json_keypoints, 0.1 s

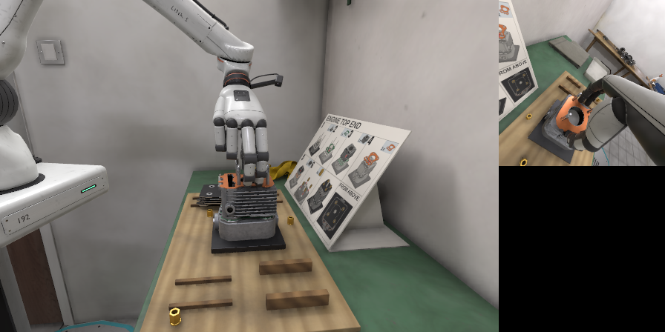R 580 151 969, -3 -1 -100, 33 -94 0, 86, tips 22 14 176, 34 119 178, 9 123 178, -14 57 94, -30 55 85. Base. Camera 686 -410 1144, -18 94 -28, 98 18 -1
{"arm": {"points": [583.6, 152.7, 1088.9, 562.9, 201.3, 968.9, 597.7, 101.6, 968.9], "thumb": [21.6, 14.3, 176.3], "index": [33.7, 119.3, 178.2], "middle": [9.0, 123.0, 178.1], "ring": [-13.7, 56.7, 94.2], "little": [-30.4, 55.5, 84.9]}, "base": [0.0, 0.0, 0.000]}

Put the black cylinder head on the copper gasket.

{"arm": {"points": [583.6, 152.7, 1089.0, 563.2, 200.6, 969.0, 597.4, 102.4, 969.1], "thumb": [21.4, 14.3, 176.1], "index": [33.9, 118.9, 178.3], "middle": [8.7, 119.5, 177.9], "ring": [-13.8, 56.6, 94.3], "little": [-30.1, 55.4, 85.1]}}
